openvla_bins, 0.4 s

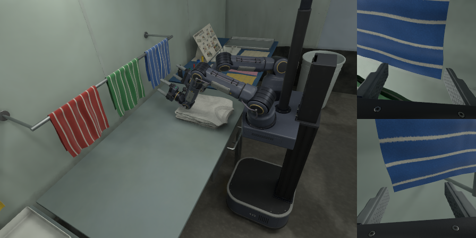R -16 -355 1602, -83 -53 14, 27 -62 -74, 80. L -120 -226 1472, -83 -53 14, -27 62 74, 80. Base. Camera 1772, -11 -78 -61

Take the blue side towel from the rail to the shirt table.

128 128 128 128 128 128 186 128 128 128 128 128 128 186 128 128 128
